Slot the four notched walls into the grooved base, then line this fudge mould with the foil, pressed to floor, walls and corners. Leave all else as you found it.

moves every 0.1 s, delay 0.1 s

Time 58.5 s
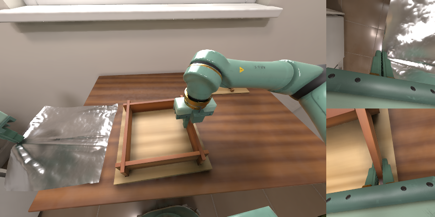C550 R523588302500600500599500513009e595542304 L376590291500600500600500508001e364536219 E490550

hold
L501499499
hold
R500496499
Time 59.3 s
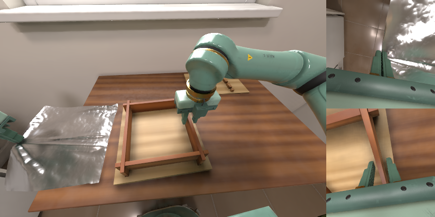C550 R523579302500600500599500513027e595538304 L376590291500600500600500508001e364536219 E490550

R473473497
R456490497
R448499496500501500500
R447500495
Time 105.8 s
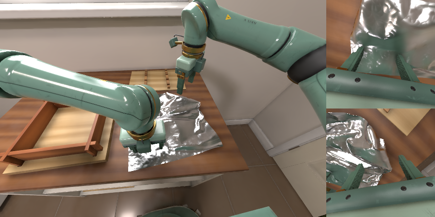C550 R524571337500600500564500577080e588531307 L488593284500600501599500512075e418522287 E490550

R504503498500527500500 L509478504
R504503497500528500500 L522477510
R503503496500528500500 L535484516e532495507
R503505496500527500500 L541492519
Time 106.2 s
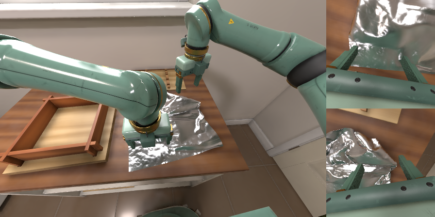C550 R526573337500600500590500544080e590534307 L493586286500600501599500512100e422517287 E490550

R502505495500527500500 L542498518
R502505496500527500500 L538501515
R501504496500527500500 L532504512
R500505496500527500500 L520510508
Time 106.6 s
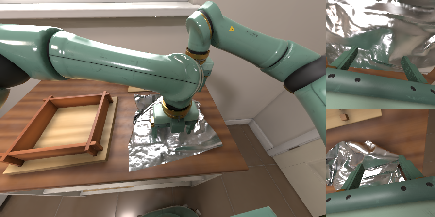C550 R527575335500600500600500503080e591539306 L510585294499600500599501512100e439518290 E490550

R501506495500528500500e501506499 L509515504
R501506495500527500500e503502499 L503518501
R500506495500525500500e502502499 L501517500
R500504497499516500500 L500511499
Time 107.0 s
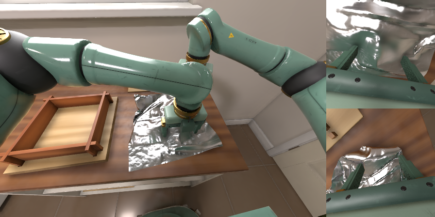C550 R527578334500600500593500463080e592541306 L516591296499600500599501512100e445522291 E490550

hold
hold
hold
hold
hold
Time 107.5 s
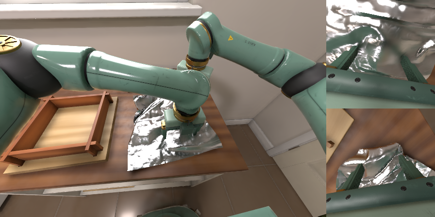C550 R527579333500600500587500450080e592542306 L516594296500600501599500512100e445524291 E490550

hold
R500501500501500500486
R500507503501501500500 L500502499
R501514506500502500500
R501516507500503500500
R501515506
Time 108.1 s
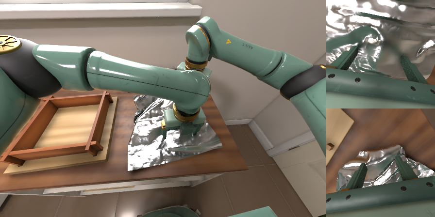C550 R527582335500600500586500449066e592544306 L516594296500600501599500512100e445524291 E490550

R501512504
R501511502
R500511503
R501511504
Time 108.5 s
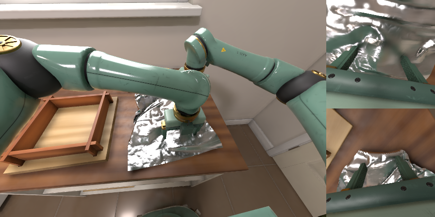C550 R528588337500600500585500447066e592547305 L516594296500600501599500512100e445524291 E490550

R501510504
R501507506
R502504508
R502501510
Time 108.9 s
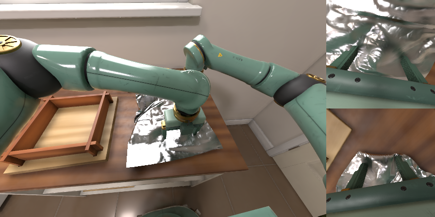C550 R528592339500600500585500447066e591549305 L516594296500600501599500512100e445524291 E490550

R502500511
R502500511500500500500
R502499511500500500497
R502499511500500500490
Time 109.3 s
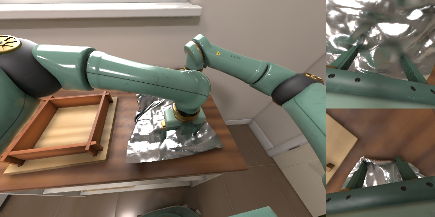C550 R529593343500600500585500447066e590549306 L516594296500600501599500512100e445524291 E490550

R502500511
R502500510501500500509
hold
R501499501
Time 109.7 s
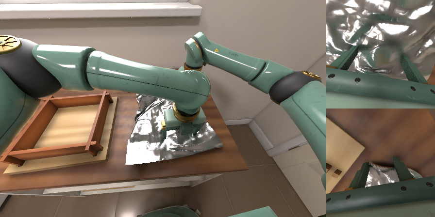C550 R530593348500600500585500447063e588548306 L516594296500600501599500512100e445524291 E490550

hold
hold
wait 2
R499487500500500500494
R497475500
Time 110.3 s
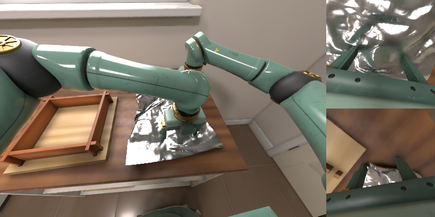C550 R530593349500600500585500447065e589548306 L516594296500600501599500512100e445524291 E490550

R494470499501498500500
R490472499501495500500 L499500499
R481476498503490499500 L494490499
R474481497505485499500 L486479501
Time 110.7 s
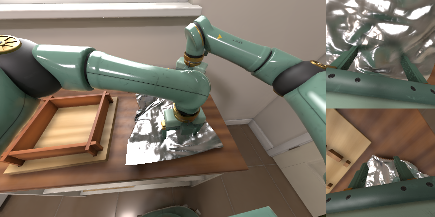C550 R528583349500600501586501449059e587541308 L516594296500600501599500512100e445524291 E490550

R471483495506483500500 L471481503e469490497
R471483495506483500500 L459491505e459499497
R469486495506483499500 L456497506
R469489494505483499500 L462499505
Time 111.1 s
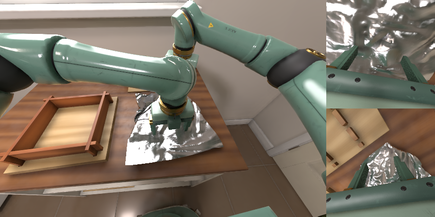C550 R517575347500600508595503469059e579535310 L507587297500600501599500512100e433521290 E490550

R471492493504483499500 L473505502
R473497492503483498500 L485513500
R473500491503483498500 L493517500
R473502490503483498500 L496516499
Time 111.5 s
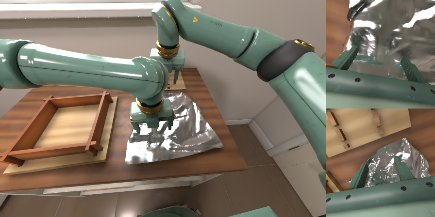C550 R503571344499599515600501498059e570532311 L493589299500600501599500512100e422523288 E490550

R473503489503483498500e479502501 L498510498
R473503489503483498500e478503501
R474504491502483497500
R477503492502485498500
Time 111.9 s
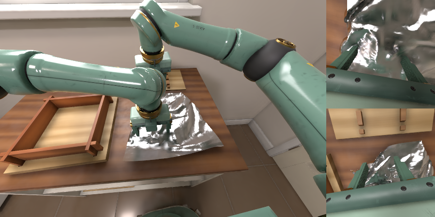C550 R491572340498598519597497524059e561532312 L492594299500600501599500512100e421525289 E490550

R486501495502491499500
hold
hold
hold
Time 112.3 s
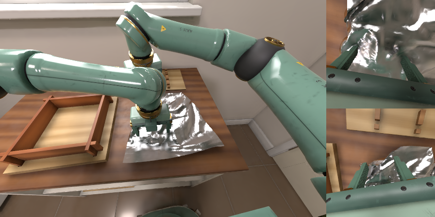C550 R485573338498598521593494537059e556531312 L492593299500600501599500512100e421525289 E490550

hold
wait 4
R501499493496493499473
R503498485493486498500
R504498481493483497500
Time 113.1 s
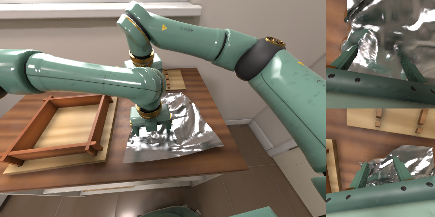C550 R485573336497598517590495544039e556531312 L492593299500600501599500512100e421525289 E490550

R504498481493482497500
R503498482492482497500
R503499482492483497500
R503505485494486498500
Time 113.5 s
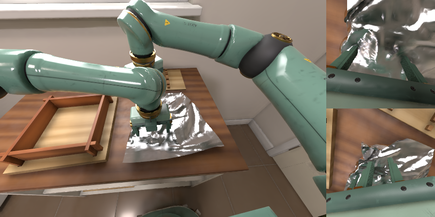C550 R487572329498600507577497564032e558529312 L492593299500600501599500512100e421525289 E490550

R502511490495490498500
R499517496497495499500
R496519501
R491514508
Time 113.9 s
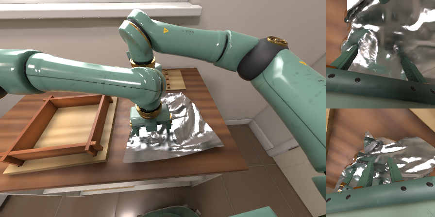C550 R487578325500600500565500576032e558531312 L492593299500600501599500512100e421525289 E490550

R487507512
R485505512501500501500
R486507512503500503500
R487509511504500504500
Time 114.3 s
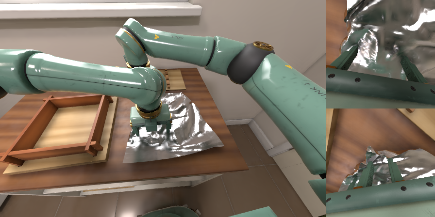C550 R481582330499600501566500576032e552533312 L492593299500600501599500512100e421525289 E490550

R490511509504500504500
R492513507503500504500
R494513506503500504500
R495514505503500503500
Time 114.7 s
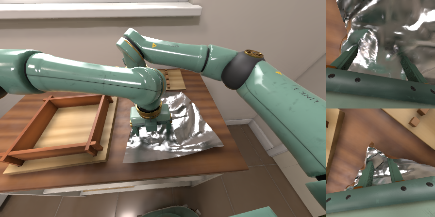C550 R477587334494600505566500575032e550537311 L492593299500600501599500512100e421525289 E490550

R495514504503500503500
R493511505
R492507507501500501500
R490503508501500501500
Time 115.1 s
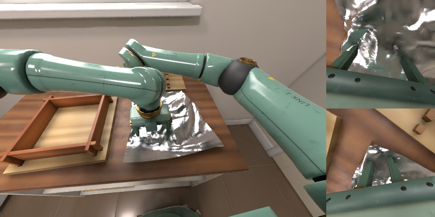C550 R475592336490599509566500576032e550542311 L491593299500600501599500512100e421525289 E490550

R490501509
R489500509
R489500509
R489500509
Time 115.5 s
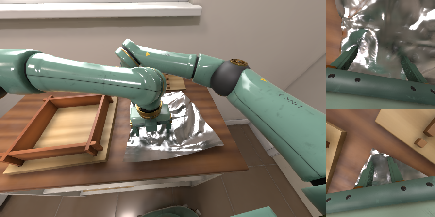C550 R470593340490599509566500575032e544542310 L492593299500600501599500512100e421525289 E490550

R489500509
R490498508
R492495507
R496486503
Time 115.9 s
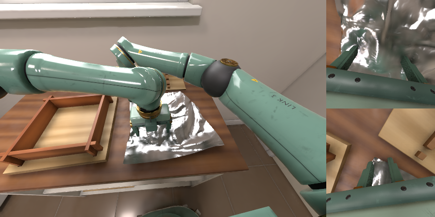C550 R466593344490599509566500575032e538541308 L492593299500600501599500512100e421525289 E490550

R500477499500500500540
R504473497500501500540e505488501
R507473495500503500540
R514473493500510500518
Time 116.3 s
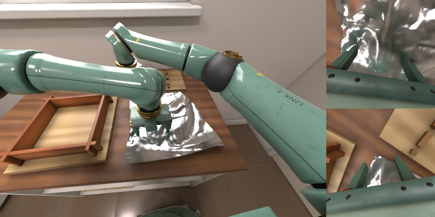C550 R466583344490599509566500575072e537537308 L492594299500600501599500512100e421525289 E490550

R520474491500516500500
R522477490500518500500
R520482490500517500500
R513490493499510500500
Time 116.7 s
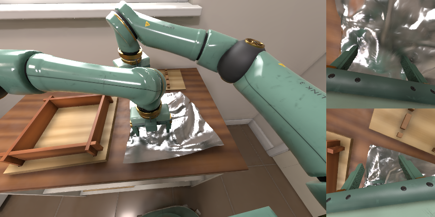C550 R474573340492599512581500558080e545531310 L491594299500600501599500512100e421525289 E490550

hold
R500499499
R500499499500500499500
R500500499
